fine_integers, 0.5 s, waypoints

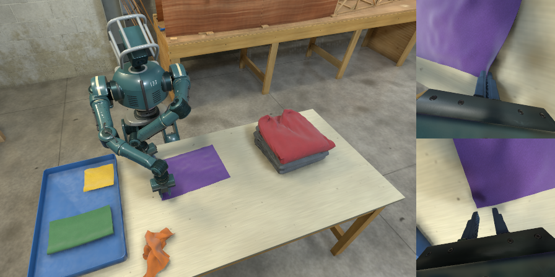R 582 -14 852, 1 0 -100, 0 100 0, 30. L 326 -21 824, 5 37 -93, 0 -93 -37, 2. Base. Camera 1320 -39 1938, -68 23 -70, 32 95 0
58196,-1411,85212,71,31360,73,3003,32579,-2133,82394,-27589,149,-626,196,0,0,0

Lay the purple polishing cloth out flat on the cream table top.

58181,-1406,85188,67,31363,69,3003,32482,-2187,82304,-27684,87,-308,2196,-3,26,2
